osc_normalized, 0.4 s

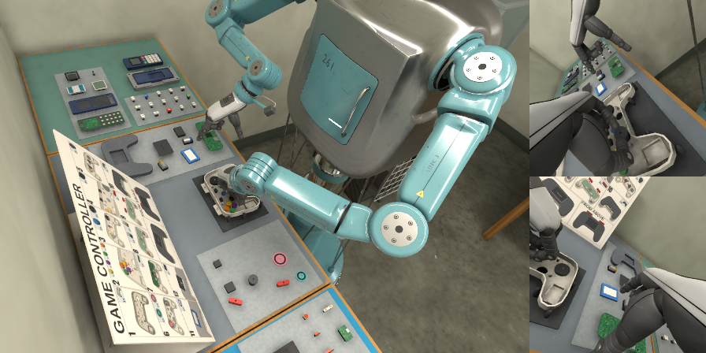R 329 -161 69, 0 1 -100, 95 -31 0, 72, tips 15 -12 123, 15 105 124, 6 44 74. L 381 13 28, -3 5 -100, -11 99 5, 7, tips 18 -30 106, 18 -62 108, 6 -43 70. Base. Camera 687 462 756, -44 -49 -76, -84 52 15

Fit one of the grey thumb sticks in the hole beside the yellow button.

[0.000, 0.000, 0.000, 0.000, 0.000, 0.000, -0.50, 0.000, 0.000, 0.000, 0.000, 0.000, 0.000, 0.000, 0.000, 0.000, -0.006, -0.002, 0.013, 0.000, 0.000, 0.000, 0.82, 0.007, 0.013, 0.002, 0.003, -0.020, 0.000, 0.000, 0.000, 0.000, 0.000, 0.000, 0.000]
